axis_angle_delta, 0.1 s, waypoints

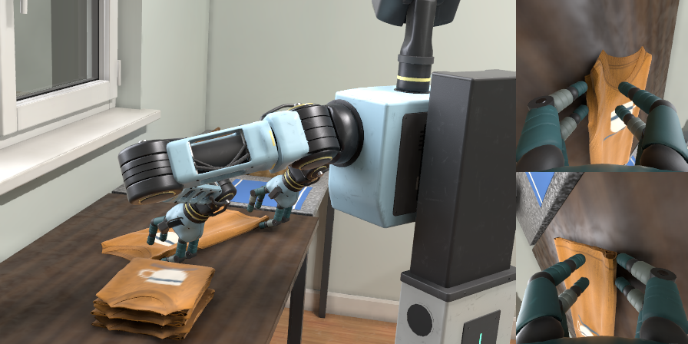R 560 -56 32, 61 18 -77, -74 -21 -64, 39, tips 18 -29 131, 19 26 131, -19 26 131, -19 -26 131. L 461 287 34, 61 16 -77, 74 21 63, 39, tips 18 28 131, 19 -26 131, -19 -27 131, -19 27 131. Base. Camera -834 1040 602, 77 -59 -25, -60 -80 6

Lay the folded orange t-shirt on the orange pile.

right position: -1.1 -0.4 0.4; rotation: -0.71 0.67 0.21 0.1; gripper: 4.3; thumb: 0.0 -0.1 0.0; index: 0.0 0.3 0.0; middle: 0.0 0.3 0.0; ring: 0.0 -0.4 0.0
left position: -1.1 -0.3 0.5; rotation: 0.15 0.98 0.10 0.5; gripper: 4.3; thumb: 0.0 0.1 0.0; index: 0.0 -0.3 0.0; middle: 0.0 -0.2 0.0; ring: 0.0 0.4 0.0
base: 0.0 0.0 -0.1
